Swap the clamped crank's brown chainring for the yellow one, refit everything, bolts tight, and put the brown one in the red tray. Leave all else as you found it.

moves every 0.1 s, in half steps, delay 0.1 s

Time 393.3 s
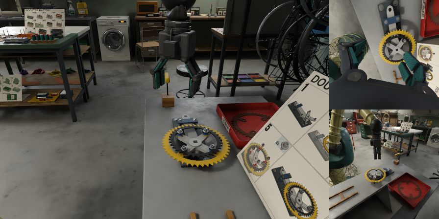C528 R508556394500600499596499474110e404443367

R494500629501390501500
R494502629501390501500
R494502626503392503500
R491502626503392503500e583510484
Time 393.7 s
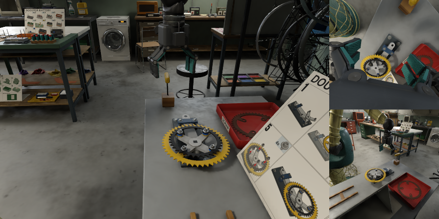C528 R507555421500600499585501553110e417443363

R490502627503390500500e588518494
R491506629503392500500
R493516622501398501500
R494530603503410503500
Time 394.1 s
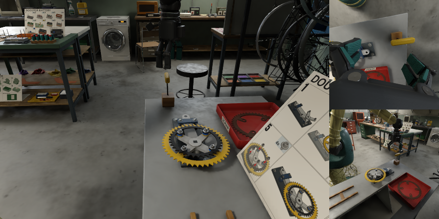C528 R505556448501600498520501598110e435449365

R496542564504444501500
R497546525503478500500
R496530504
R497512500
